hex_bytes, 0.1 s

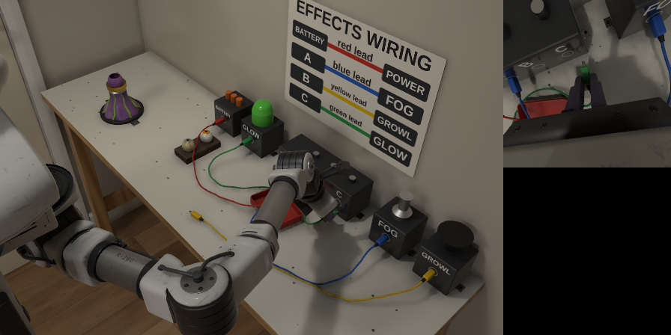R 170 860 801, 39 88 27, 53 2 -85, 12. Base. Camera 923, 0 67 75, 100 1 0

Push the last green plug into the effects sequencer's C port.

8207CE81982D7FC795FFF800800800
